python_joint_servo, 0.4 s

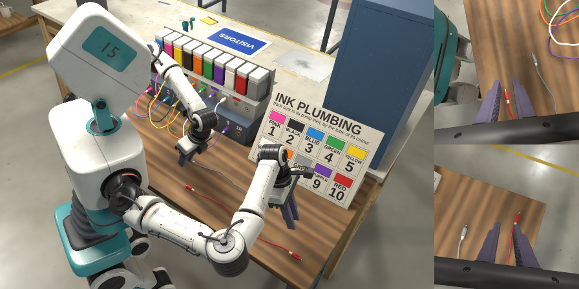R joints 117 67 -106 106 -100 97 -87, 477 -428 130, 22 -31 -93, -84 -55 -2, 26. L joints 124 -11 -105 85 -49 96 13, 309 -35 125, -10 36 -93, 96 29 0, 24. Torso joints 329. Base. Camera -88 -870 1071, 39 62 -69, 86 -51 3
right.servo_j([2.047, 1.171, -1.843, 1.854, -1.738, 1.695, -1.521])
right.gripper.move(0.026)
left.servo_j([2.157, -0.193, -1.829, 1.490, -0.858, 1.668, 0.228])
left.gripper.move(0.024)
torso.move(0.329)
base.move(0.000, 0.000, 0.000)

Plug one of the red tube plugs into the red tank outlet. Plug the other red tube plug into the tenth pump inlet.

right.servo_j([2.022, 1.205, -1.918, 1.807, -1.781, 1.643, -1.478])
right.gripper.move(0.029)
left.servo_j([2.012, -0.259, -1.788, 1.396, -0.961, 1.703, 0.323])
torso.move(0.327)
